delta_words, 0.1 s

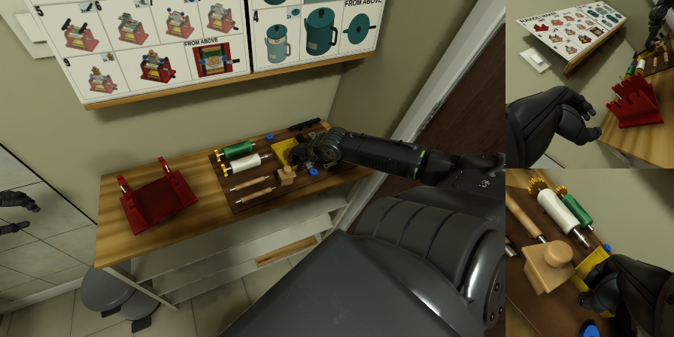R 154 578 499, 1 100 0, -55 0 83, 20, tips 12 23 105, 18 55 105, 3 56 105, -10 56 102, -23 57 92. L -462 407 216, 16 89 42, -33 45 -83, 20, tips 12 -23 104, 18 -56 105, 3 -55 105, -10 -56 102, -23 -58 92. Base. Head -38 50. Camera 607, 0 76 65, 100 0 0

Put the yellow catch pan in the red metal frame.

R down 2 tipaway 0 open 1t500500500i500500500m500500500r500500500l500500500 L right 0 open 1t500500500i500500500m500500500r500499500l500499500 B500500500 E500500
